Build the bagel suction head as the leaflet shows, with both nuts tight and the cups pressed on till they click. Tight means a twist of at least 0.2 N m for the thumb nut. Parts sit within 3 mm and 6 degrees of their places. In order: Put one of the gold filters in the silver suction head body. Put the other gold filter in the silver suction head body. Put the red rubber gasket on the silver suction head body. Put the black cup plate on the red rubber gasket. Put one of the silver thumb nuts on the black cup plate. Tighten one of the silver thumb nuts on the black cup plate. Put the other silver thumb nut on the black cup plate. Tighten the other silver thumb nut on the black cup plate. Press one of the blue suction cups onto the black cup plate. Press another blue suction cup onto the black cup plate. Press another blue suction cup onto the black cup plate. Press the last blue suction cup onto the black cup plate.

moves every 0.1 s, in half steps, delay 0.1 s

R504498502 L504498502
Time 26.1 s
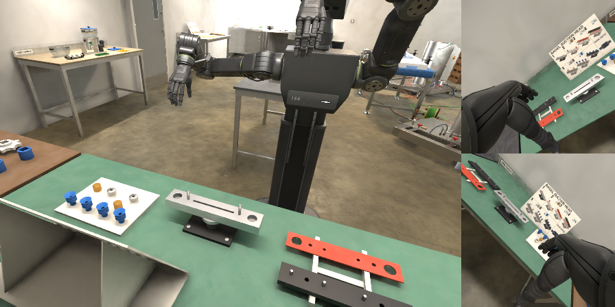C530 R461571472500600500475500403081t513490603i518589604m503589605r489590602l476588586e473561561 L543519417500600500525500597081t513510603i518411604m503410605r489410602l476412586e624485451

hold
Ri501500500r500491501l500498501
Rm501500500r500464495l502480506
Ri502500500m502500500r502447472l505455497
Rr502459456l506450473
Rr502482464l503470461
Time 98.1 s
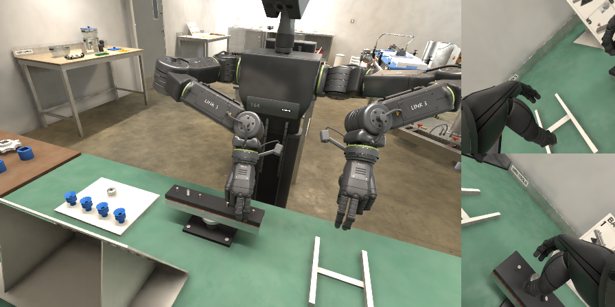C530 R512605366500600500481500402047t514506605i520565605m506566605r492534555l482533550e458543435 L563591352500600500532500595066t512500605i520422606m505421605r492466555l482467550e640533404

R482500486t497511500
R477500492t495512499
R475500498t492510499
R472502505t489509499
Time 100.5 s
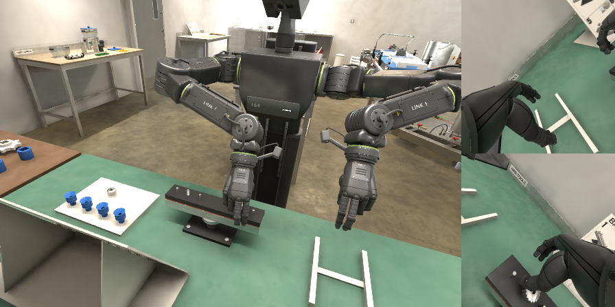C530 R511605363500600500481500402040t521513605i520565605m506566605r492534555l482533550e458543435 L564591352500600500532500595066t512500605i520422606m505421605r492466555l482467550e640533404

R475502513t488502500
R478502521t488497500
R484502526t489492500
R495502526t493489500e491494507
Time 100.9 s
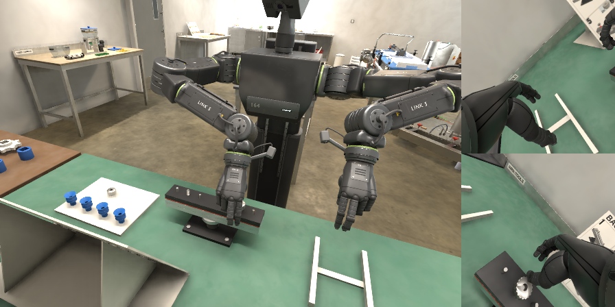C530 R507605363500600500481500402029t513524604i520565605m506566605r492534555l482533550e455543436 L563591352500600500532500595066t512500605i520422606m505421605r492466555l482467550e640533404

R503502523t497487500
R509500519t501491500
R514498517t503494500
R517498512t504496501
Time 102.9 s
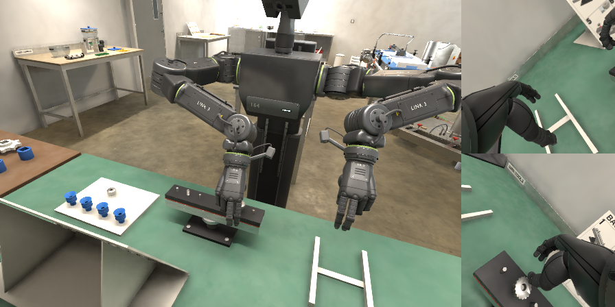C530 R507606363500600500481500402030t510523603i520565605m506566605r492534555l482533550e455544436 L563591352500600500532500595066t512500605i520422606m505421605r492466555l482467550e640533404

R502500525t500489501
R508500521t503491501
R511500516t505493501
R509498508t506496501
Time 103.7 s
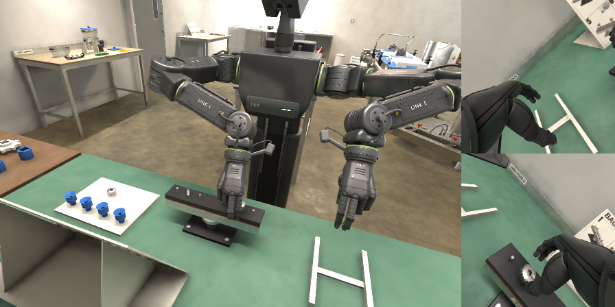C530 R508606368500600500481500402045t509508604i520565605m506566605r492534555l482533550e454542437 L563591352500600500532500595066t512500605i520422606m505421605r492466555l482467550e640533404

Rt506504500
Rt507505500
R508498501t507506500
R514498502t507507500
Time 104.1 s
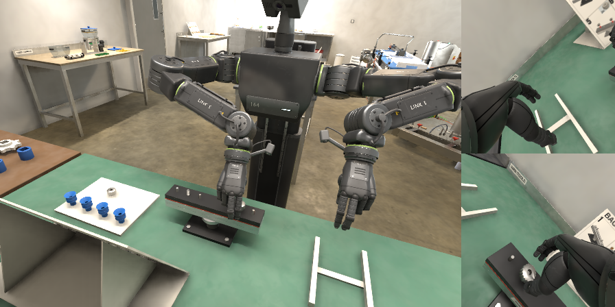C530 R508606368500600500482500402045t511508604i520565605m506566605r492534555l482533550e454542437 L563591352500600500532500595066t512500605i520422606m505421605r492466555l482467550e640533404

R520498500t507508500
R519498495t506509500
R516498487t505510500
R513498484t503510500
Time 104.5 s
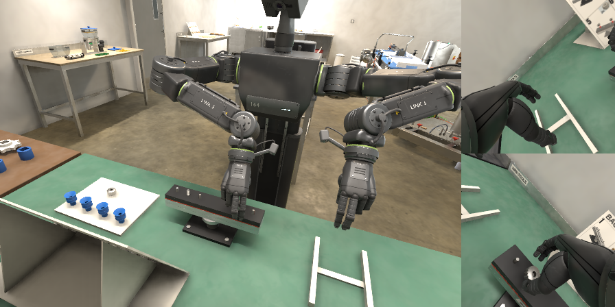C530 R511606368500600500482500402044t515509605i520565605m506566605r492534555l482533550e456543436 L563591352500600500532500595066t512500605i520422606m505421605r492466555l482467550e640533404

R505498483t501510499
R497498481t498508499
R489498484t497504499
R486498487t496502500
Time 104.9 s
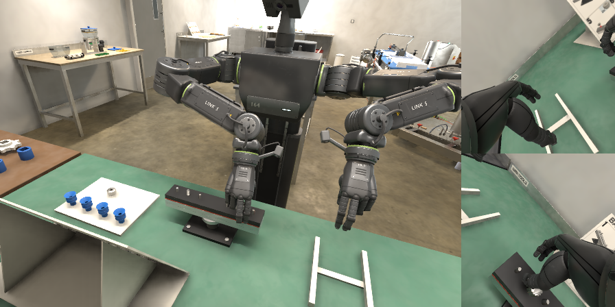C530 R512606365500600500481500402036t518517604i520565605m506566605r492534555l482533550e459543435 L563591352500600500532500595066t512500605i520422606m505421605r492466555l482467550e640533404

R482498492t494500500
R477500497t493499500
R475500502t492497500
R476502509t490495500
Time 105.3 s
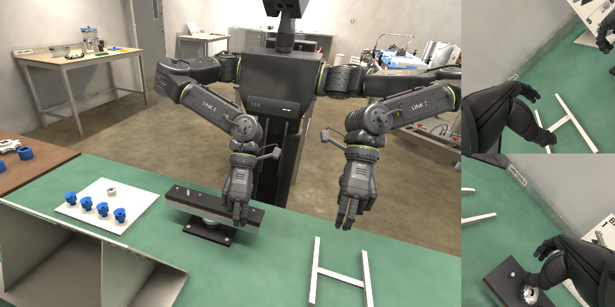C530 R510606362500600500481500402033t519520604i520565605m506566605r492534555l482533550e458544435 L564591352500600500532500595066t512500605i520422606m505421605r492466555l482467550e640533404

R479502517t490492501
R483502523t490488501
R491502527t493485501
R499500528t496484501e493492506
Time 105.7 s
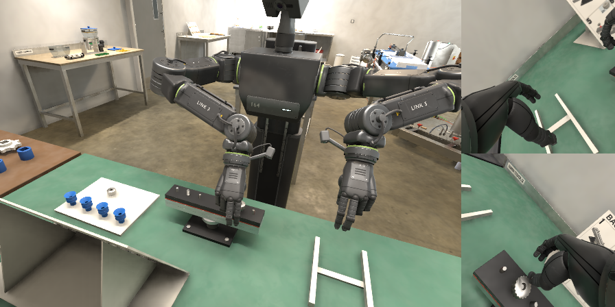C530 R506606364500600500481500402030t510523603i520565605m506566605r492534555l482533550e455543437 L563591352500600500532500595066t512500605i520422606m505421605r492466555l482467550e640533404

R507498525t501486501
R512498518t503492500
R516496513t505502500
R518498508t505506500
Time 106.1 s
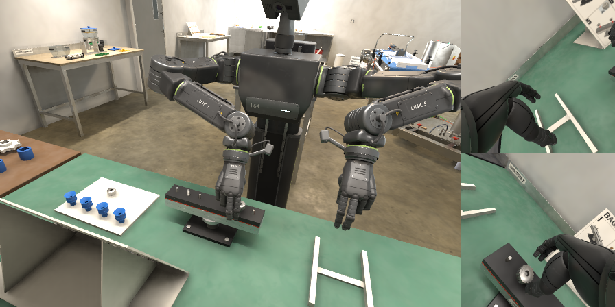C530 R507606368500600500481500402047t507506604i520565605m506566605r492534555l482533550e454542438 L563591352500600500532500595066t512500605i520422606m505421605r492466555l482467550e640533404

R518498503
R519498497t504506500
R517500490t505507500
R514500487t506508500
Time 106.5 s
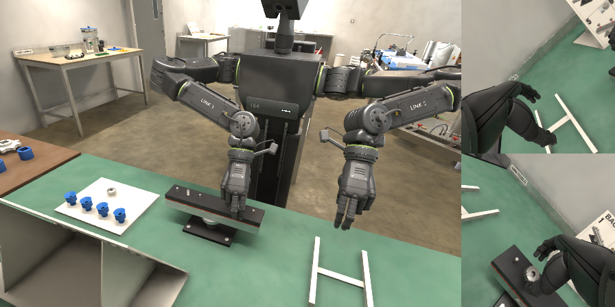C530 R510606368500600500481500402045t509508604i520565605m506566605r492534555l482533550e456542436 L563591352500600500532500595066t512500605i520422606m505421605r492466555l482467550e640533404

R508500482t505509500
R500500480t503510500
R492500479t501511500
R484500482t499510499
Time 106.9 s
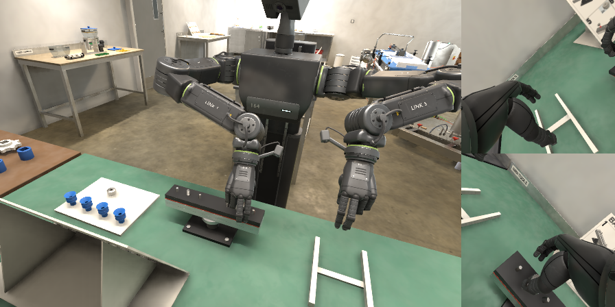C530 R513606365500600500481500402043t516510605i520565605m506566605r492534555l482533550e459543435 L563591352500600500532500595066t512500605i520422606m505421605r492466555l482467550e640533404

R477500488t497508499
R474498495t495505499
R475498502
R476500509t492498500
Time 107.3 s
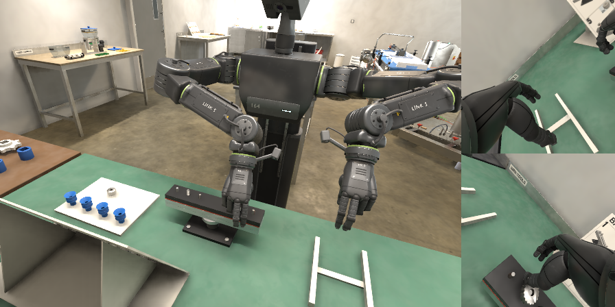C530 R510606362500600500481500402033t519520604i520565605m506566605r492534555l482533550e458544435 L564591352500600500532500595066t512500605i520422606m505421605r492466555l482467550e640533404

R482500516t492494501
R484500522t492491501
R491500527t493488501
R497500527t496485501
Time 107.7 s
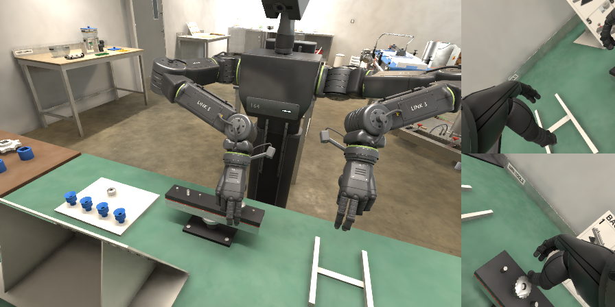C530 R507606364500600500481500402028t512525603i520565605m506566605r492534555l482533550e455543437 L563591352500600500532500595066t512500605i520422606m505421605r492466555l482467550e640533404

R506502527t499483501e497494503
R513502521t503485501
R518500514t505491501
R519500506t505498501
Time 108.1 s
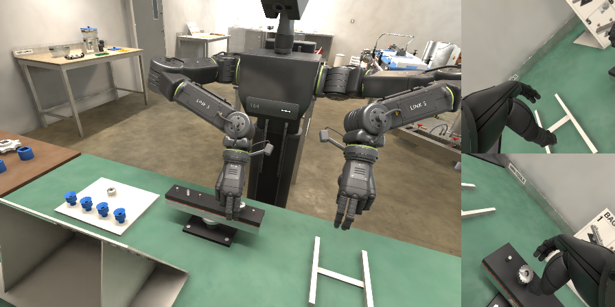C530 R508606368500600500481500402046t508508604i520565605m506566605r492534555l482533550e454542437 L563591352500600500532500595066t512500605i520422606m505421605r492466555l482467550e640533404

R519500502t503504500
R517500496t502506500
R515498491t501507500
R510498487t502507500
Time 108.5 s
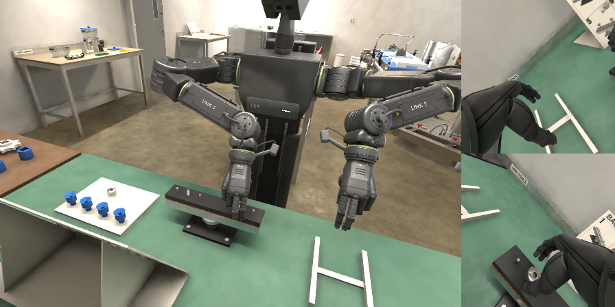C530 R511606368500600500481500402046t511507604i520565605m506566605r492534555l482533550e456543436 L563591352500600500532500595066t512500605i520422606m505421605r492466555l482467550e640533404

R503500482t502509500
R498500480t502510500
R491500481t501511499
R483500484t499512499
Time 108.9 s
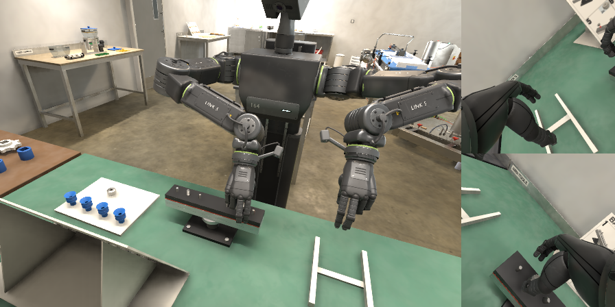C530 R513606365500600500481500402046t515508605i520565605m506566605r492534555l482533550e459543435 L563591352500600500532500595066t512500605i520422606m505421605r492466555l482467550e640533404

R479500489t496510499
R474500495t494507499
R475500502t492504499
R476500509t492500500
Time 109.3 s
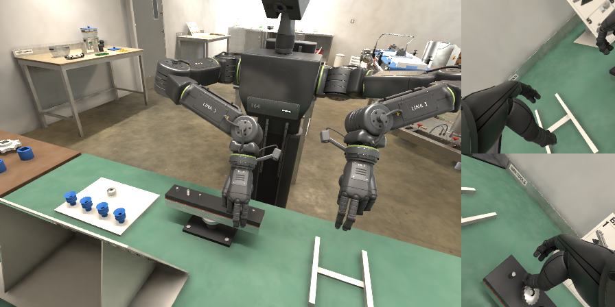C530 R510606362500600500481500402034t518519604i520565605m506566605r492534555l482533550e458544435 L563591352500600500532500595066t512500605i520422606m505421605r492466555l482467550e640533404

R482500516t493496500
R485500520t494492501
R491500522t495489501
R498500525t497487502
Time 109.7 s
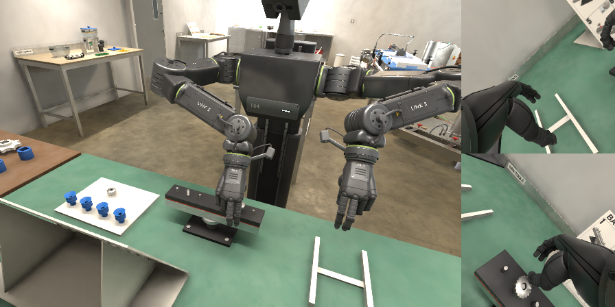C530 R507606364500600500481500402029t511524603i520565605m506566605r492534555l482533550e455544436 L563591352500600500532500595066t512500605i520422606m505421605r492466555l482467550e640533404

R504500526t500485502e497492503
R511500524t503486501
R513500516t505490500
Rt506495500
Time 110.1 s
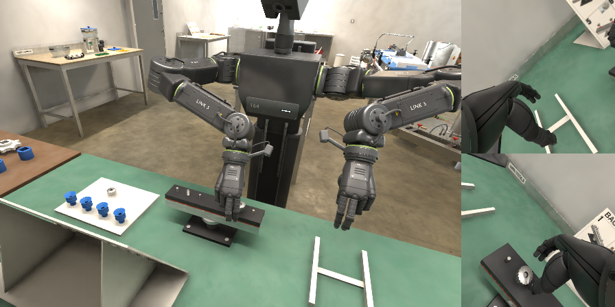C530 R507606367500600500481500402042t506511604i520565605m506566605r492534555l482533550e454543438 L563591352500600500532500595066t512500605i520422606m505421605r492466555l482467550e640533404

R503500503t505499500
Rt505502501
Rt504503501
Rt503505500
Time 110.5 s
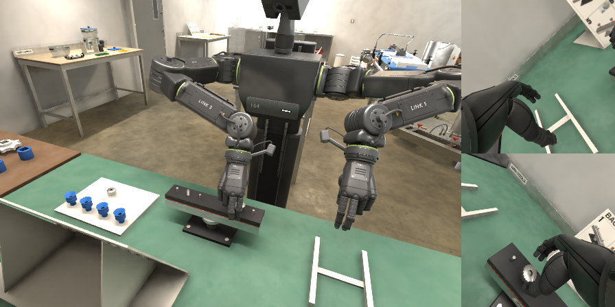C530 R508606368500600500481500402047t513506605i520565605m506566605r492534555l482533550e454542437 L563591352500600500532500595066t512500605i520422606m505421605r492466555l482467550e640533404

R504498502t502506500
R506498501t502507500
R511498500t502508500
R512498498t503508500
R511498494t503509500
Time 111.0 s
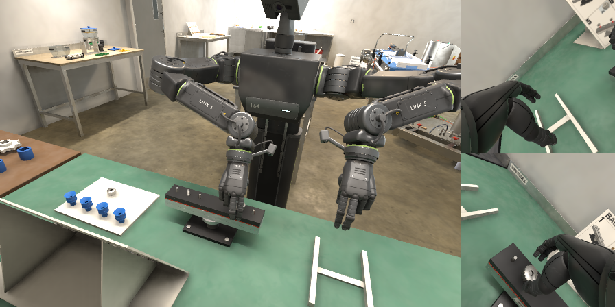C530 R509606368500600500481500402045t511508605i520565605m506566605r492534555l482533550e455543437 L563591352500600500532500595066t512500605i520422606m505421605r492466555l482467550e640533404

R510500491t504510499
R509500489t504512499
R506498487t504514499
R502498486t502515499
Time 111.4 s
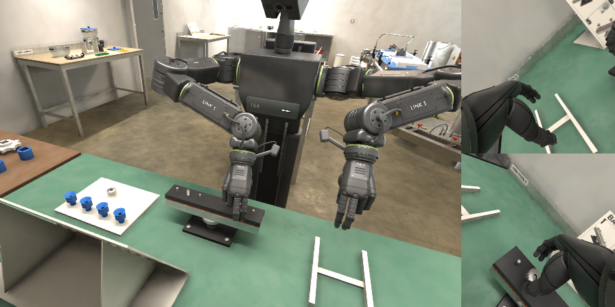C530 R511606367500600500482500402046t513507605i520565605m506566605r492534555l482533550e457543436 L563591352500600500532500595066t512500605i520422606m505421605r492466555l482467550e640533404

R499498487t500515499
R495498487t497514498
R490498489t495510498
R486498492t495505499
